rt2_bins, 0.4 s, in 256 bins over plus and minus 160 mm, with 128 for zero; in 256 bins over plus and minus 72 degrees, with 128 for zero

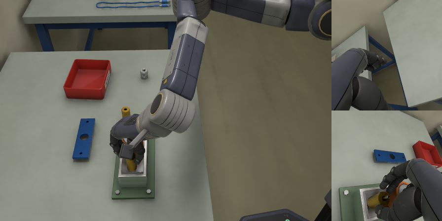R 545 -130 119, 0 0 -100, 68 -73 0, 28, tips 15 25 124, 24 67 126, 7 67 125, -10 40 66, -22 39 59. L 413 303 276, 0 0 -100, -100 0 0, 96, tips 15 12 123, 21 -106 124, 4 -106 125, -13 -107 122, -28 -104 102. Base. Camera 540 358 760, -12 -69 -71, -98 18 -1

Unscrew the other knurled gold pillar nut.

0 126 129 128 128 128 51 195 128 127 129 128 122 128 128 125 128 128 128 128 128 128 128 128 128 128 128 128 128 0 128 128 128 128 128 128 128 128 128 128 128 128 128 128 128 128 128 128
